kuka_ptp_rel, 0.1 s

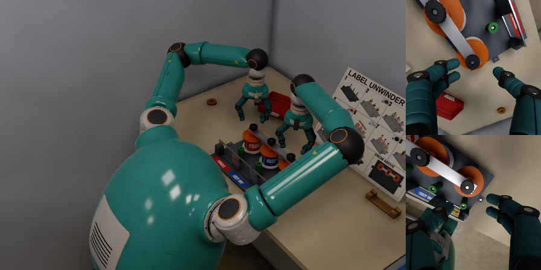R joints 142 47 -91 95 120 -85 126, 455 -7 1027, 0 1 -100, 63 -78 -1, 51, tips 0 -40 146, 12 28 147, -12 28 147. L joints 115 77 -65 113 -71 100 -149, 447 213 1011, 0 1 -100, -83 56 1, 52, tips 0 40 146, 12 -29 147, -12 -29 147. Torso joints 399. Base. Camera -437 -959 2104, 39 68 -63, 86 -51 -2

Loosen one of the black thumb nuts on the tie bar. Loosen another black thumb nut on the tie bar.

R: PTP_REL {A1 0.14, A2 -1.62, A3 -0.78, A4 -1.56, A5 0.48, A6 0.31, A7 5.03}
R: GRIP(38.1)
R: SET_thumb({thumb_x 0.0, thumb_y 2.7, thumb_z 0.0})
L: PTP_REL {A1 0.00, A2 -0.01, A3 -0.03, A4 -0.05, A5 -0.01, A6 -0.01, A7 -0.05}
L: GRIP(39.0)
L: SET_thumb({thumb_x 0.0, thumb_y -3.7, thumb_z 0.0})
